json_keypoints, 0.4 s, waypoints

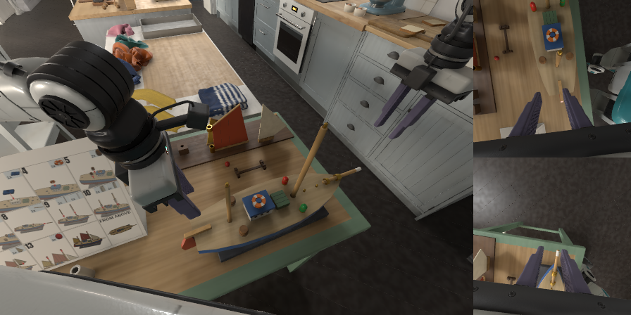R 573 -304 239, 1 1 -100, -85 -52 -1, 36. L 306 133 219, 9 -15 -98, -86 -51 0, 44. Base. Head 9 51. Camera 145 12 572, 62 10 -77, 16 -99 0
{"right": {"points": [571.9, -304.6, 358.6, 596.4, -289.0, 238.9, 548.8, -318.0, 238.4]}, "left": {"points": [295.1, 151.8, 337.5, 278.3, 116.9, 219.5, 333.1, 149.7, 219.3]}, "base": [0.0, 0.0, 0.000], "head": [0.164, 0.885]}

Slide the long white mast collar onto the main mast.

{"right": {"points": [572.0, -304.6, 358.5, 596.5, -289.0, 238.8, 548.9, -318.1, 238.3]}, "left": {"points": [314.2, 242.3, 302.5, 274.5, 245.8, 184.9, 329.4, 278.7, 184.8]}}
